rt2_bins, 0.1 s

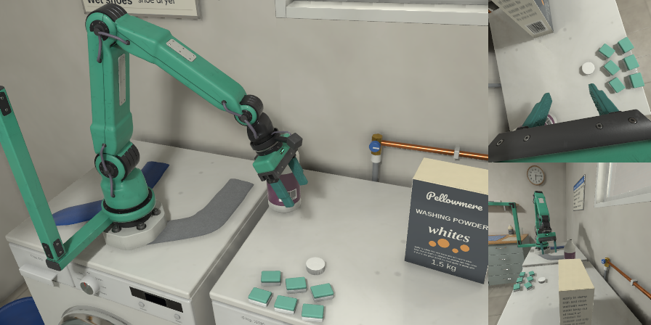R 436 78 170, 41 7 -91, -4 -99 -10, 71. Camera 789 -778 823, -42 75 -52, 90 43 -9

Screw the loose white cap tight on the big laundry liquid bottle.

0 138 121 115 126 144 123 83
